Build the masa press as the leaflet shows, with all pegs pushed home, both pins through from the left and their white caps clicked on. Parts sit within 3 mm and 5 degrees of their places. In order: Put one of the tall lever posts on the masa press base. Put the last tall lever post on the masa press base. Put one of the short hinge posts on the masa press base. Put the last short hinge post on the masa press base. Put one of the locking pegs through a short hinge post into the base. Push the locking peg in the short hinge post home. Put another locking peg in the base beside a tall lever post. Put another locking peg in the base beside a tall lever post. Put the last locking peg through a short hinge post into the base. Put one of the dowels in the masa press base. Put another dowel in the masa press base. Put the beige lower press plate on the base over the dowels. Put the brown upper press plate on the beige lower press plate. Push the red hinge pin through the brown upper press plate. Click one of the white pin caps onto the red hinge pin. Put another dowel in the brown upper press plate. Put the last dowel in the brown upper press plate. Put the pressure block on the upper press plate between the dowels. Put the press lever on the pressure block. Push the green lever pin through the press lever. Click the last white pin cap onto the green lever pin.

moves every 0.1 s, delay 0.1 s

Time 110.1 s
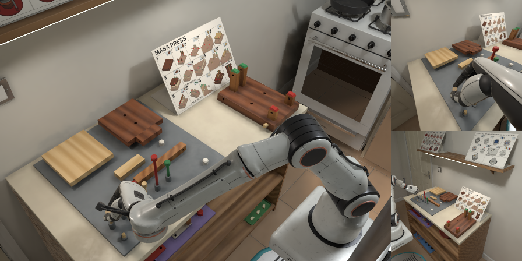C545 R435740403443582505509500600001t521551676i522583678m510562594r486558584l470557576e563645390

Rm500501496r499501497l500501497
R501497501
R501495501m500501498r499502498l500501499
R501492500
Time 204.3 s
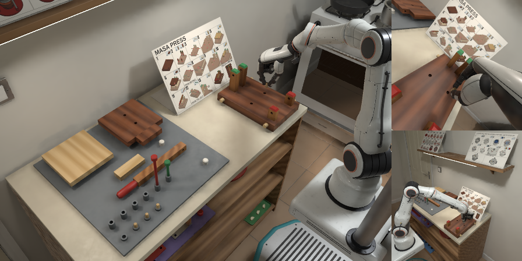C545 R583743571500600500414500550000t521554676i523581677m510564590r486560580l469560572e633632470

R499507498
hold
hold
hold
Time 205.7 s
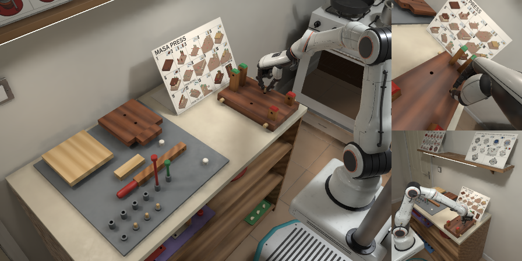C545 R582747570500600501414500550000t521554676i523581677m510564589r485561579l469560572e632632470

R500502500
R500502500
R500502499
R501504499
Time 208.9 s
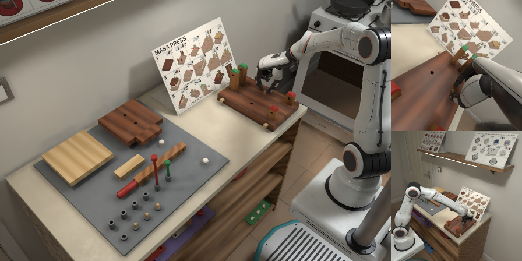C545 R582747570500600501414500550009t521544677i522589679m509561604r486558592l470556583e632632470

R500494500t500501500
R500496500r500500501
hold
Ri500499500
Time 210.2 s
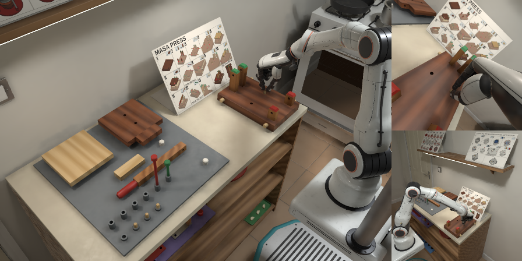C545 R582747570500600501414500550000t521554677i524575679m509562606r486557594l470555585e632632471

R500503500t500501499
R500504500t501507498i501494498m500500498r500500499l500501499
R500505499i501496499r500500498l501501498
Rt503527490i505474489m500499495r500500496l501501496
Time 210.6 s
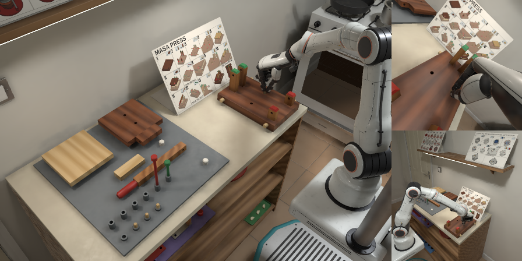C545 R581748570500600501414499550000t522554677i524571678m509562605r486557593l470556584e632632471

Rt502523492i504479491m500500495r500500496
Rt502517495i503484494m500500495r500500496l500500496
Rt501511497i502490497m500500496r500501496l500501497
Rt500508498i501493498m500500498
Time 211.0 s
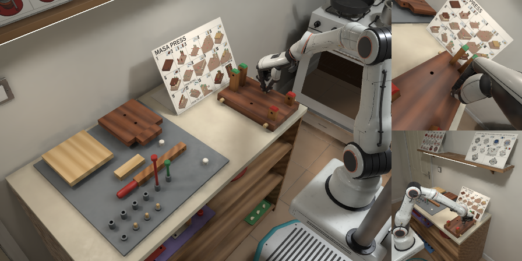C545 R581748570500600501414499550000t521555677i524571678m509562599r486557588l470556580e632632471

Ri501492497m500500501r500501500l500500501
R501503499t501509497i501493497
R501495499t501504498i501498499m500500503r500500503l500499502
R500486498t500495499i498511501m500500505r500500503l500500502
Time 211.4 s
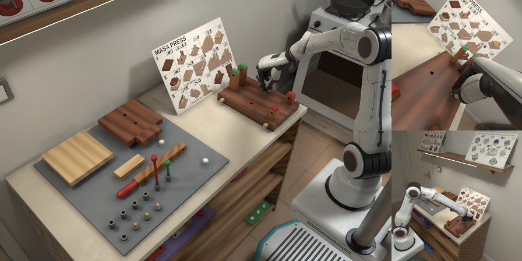C545 R581748570500600501414500550000t521556677i524572678m509562599r486558588l470556580e632632471

R497475493499500499500t500489500i497517502m500500506r500500503l501499504
R493468486t500489500i498515500r500500503
R486468476498499497500r500500503l500500502
R481473468497498495500t500497500l500500501
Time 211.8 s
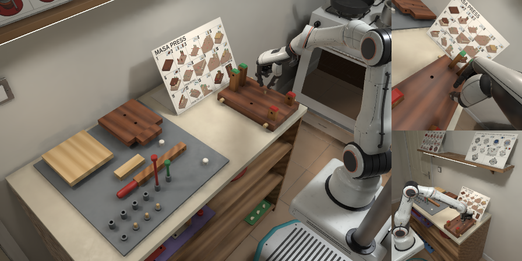C545 R579737566501600500414501550008t521545676i522587679m509562605r486558592l470555584e633629462

R476477463497498494500r500499502l500500501
R474481460497498494500r500499501
R473484458496498495500
R473487456496498496500
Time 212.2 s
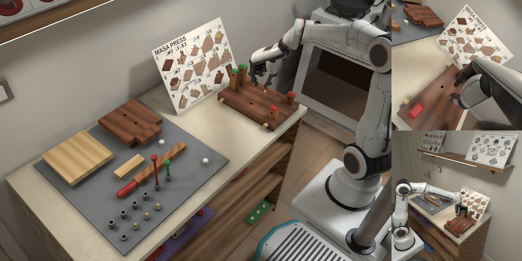C545 R569728550510599497413510548010t521544676i522589678m509562605r486557594l470555585e633626451

R474492455497498497500
R475496454498498498500
R475497454499498499500
R476498454499498500500
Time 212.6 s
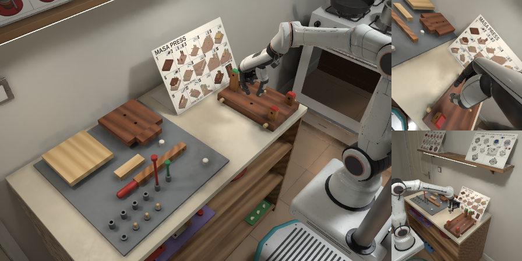C545 R558725530515599495412515545011t521544676i522589678m509562605r486557594l470555585e636625442

R476499453499498500500
R476499453498498500500
R476498452498498499500
R477498452499498499500
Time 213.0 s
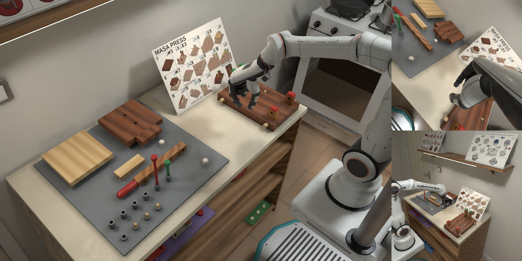C545 R548725510516599494411517543011t521544676i522589678m509562605r486557594l470555585e641625436

R477498451499498500500
R477500451498498500500
R476499453498498500500
R476498455498498500500
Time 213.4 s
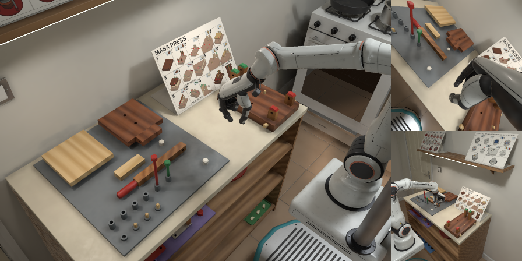C545 R538724489518598495410519540011t521544676i522589678m509562605r486557594l470555585e643625435

R476498454498497500500
R476498454
R476498455499498500500
R475499455499498500500
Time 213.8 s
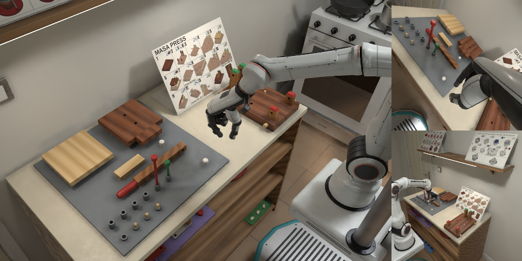C545 R527724469519598495409520537011t521544676i522589678m509562605r486557594l470555585e641625437

R473499456498498500500
R471500457498498501500
R470502459499497503500
R470503460500497503500
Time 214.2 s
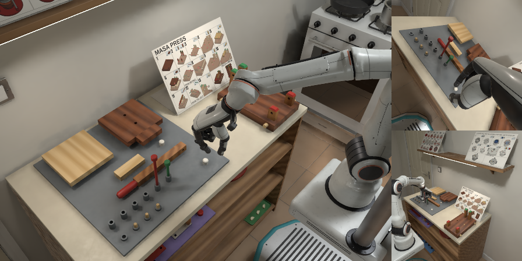C545 R515724449519598495408520534011t521544676i522589678m509562605r486557594l470555585e632625438

R470503461500498503500
R468504461500498504500
R468504461500498504500
R467504460500498504500
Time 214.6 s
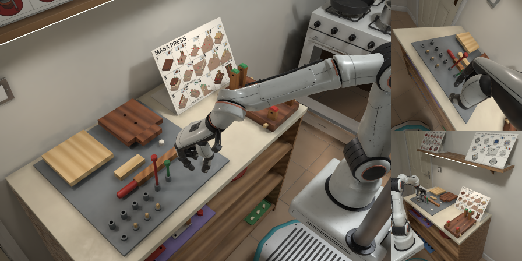C545 R501726432516599497406516531011t521544676i522589678m509562605r486557594l470555585e620627436

R467503461500497504500
R468502461500497504500
R467503463500498504500
R466505466500498504500
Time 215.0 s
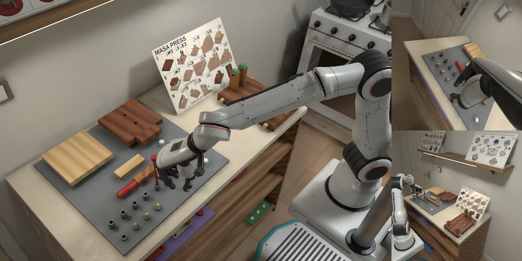C545 R486727414512599499405512528011t521544676i522589678m509562605r486557594l470555585e607631431

R463510474500498505500
R461515484500498505500
R460519491500498505500
R460522495500498506500
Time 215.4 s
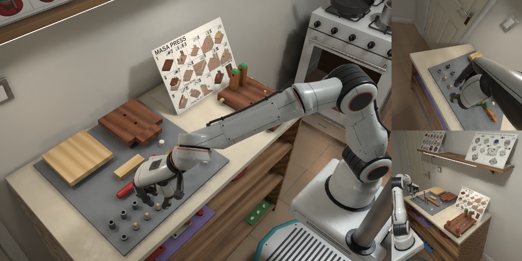C545 R469733404508600500403507525011t521544676i522589678m509562605r486557594l470555585e592639425

R464524497500498506500
R470525499500499505500
R482522500500500504500
R495518501500500503500
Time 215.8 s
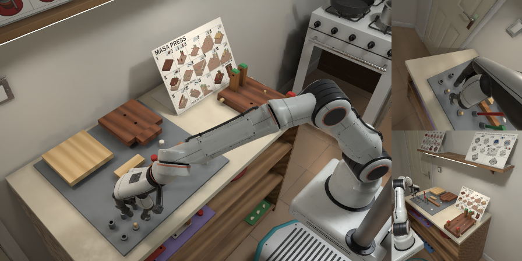C545 R455743402503600501403502523010t521544676i522589678m509562605r486557594l470555585e582648423

R501510502
hold
hold
R501499501
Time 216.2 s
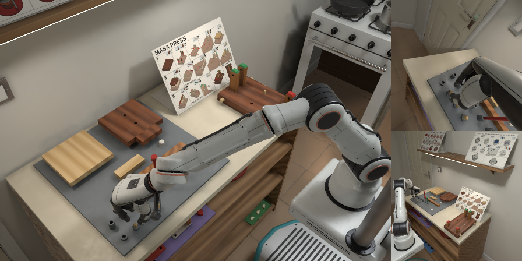C545 R454747402501600501403500523010t521544676i522589678m509562605r486557594l470555585e582648423

hold
hold
R502499501
R502499502
hold
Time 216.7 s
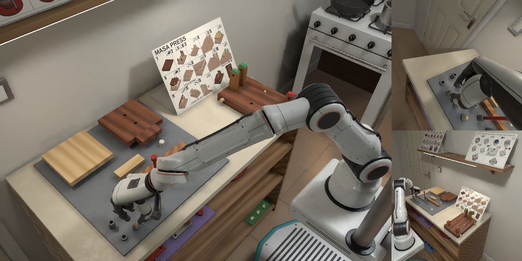C545 R454747402500600501403500523010t521544676i522589678m509562605r486557594l470555585e582648423

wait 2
R501500500
R501503500
R501505501
R501507501
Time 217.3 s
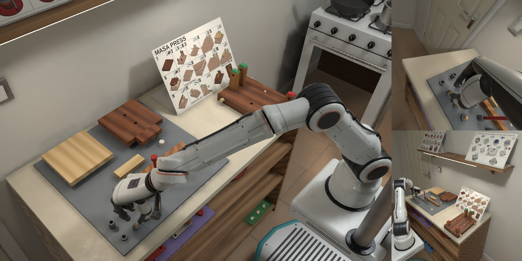C545 R454749402500600501403500523010t521544676i522589678m509562605r486557594l470555585e581648423

R501508501
R501509500
R501509500
R501509500
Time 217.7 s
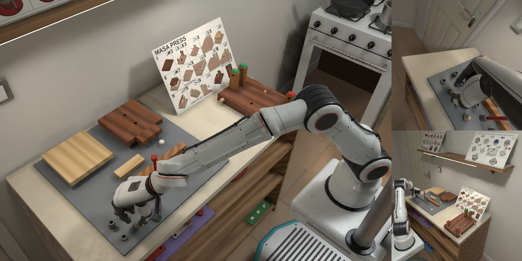C545 R454753402500600501403500523010t521544676i522589678m509562605r486557594l470555585e580649423

R501507500
R501503500
R501500501
hold
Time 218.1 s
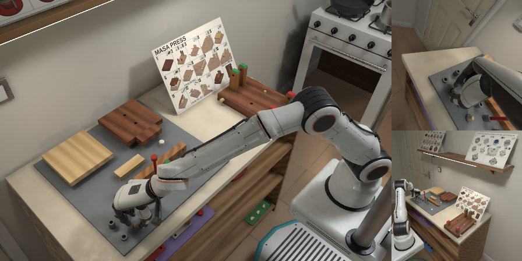C545 R454755402500600501403500523010t521544676i522589678m509562605r486557594l470555585e579650423

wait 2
Rt500505500i500495500
hold
Ri500495500
Rt500504500i501495500
